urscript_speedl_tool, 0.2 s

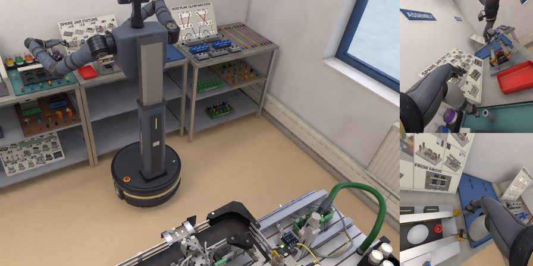R -457 1137 2181, 0 100 0, 10 0 100, 38, tips 15 20 124, 24 73 125, 6 73 125, -10 41 66, -21 39 59. L -854 1104 2038, 33 86 38, -56 50 -66, 96, tips 15 12 123, 21 -106 124, 4 -106 125, -13 -107 122, -28 -104 102. Base. Camera 1247, 5 65 76, 100 -8 0

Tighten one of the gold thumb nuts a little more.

speedl(in_tool([0.014, 0.016, 0.005, 0.00, -0.01, -0.59]), a=5) # right
rq_move(154) # right
set_thumb([0.000, 0.000, 0.000]) # right
set_index([0.000, 0.000, 0.000]) # right
set_middle([0.000, 0.000, 0.000]) # right
set_ring([0.000, 0.000, 0.000]) # right
set_little([0.000, 0.000, 0.000]) # right
speedl(in_tool([0.000, 0.000, 0.000, 0.00, 0.00, 0.00]), a=5) # left
rq_move(0) # left
set_thumb([0.000, 0.000, 0.000]) # left
set_index([0.000, 0.000, 0.000]) # left
set_middle([0.000, 0.000, 0.000]) # left
set_ring([0.000, 0.000, 0.000]) # left
set_little([0.000, 0.000, 0.000]) # left
set_base([0.000, 0.000, 0.00])
